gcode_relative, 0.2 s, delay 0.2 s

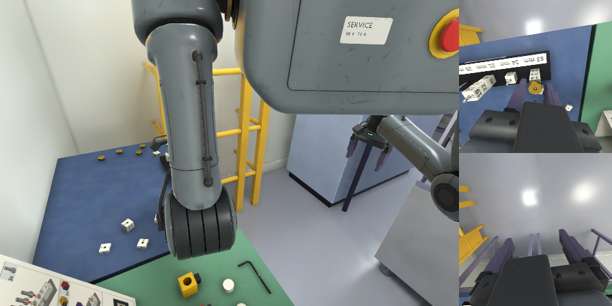R 300 -341 136, 0 0 -100, -87 -50 0, 94. L 251 276 105, 0 0 -100, -100 -9 0, 38. Base. Camera -340 197 538, 86 -8 -50, -7 -100 3

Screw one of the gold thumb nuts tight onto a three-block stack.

T2 G91 G1 X0.0 Y0.0 Z0.0 A0.0 B0.0 C21.5 S37.9
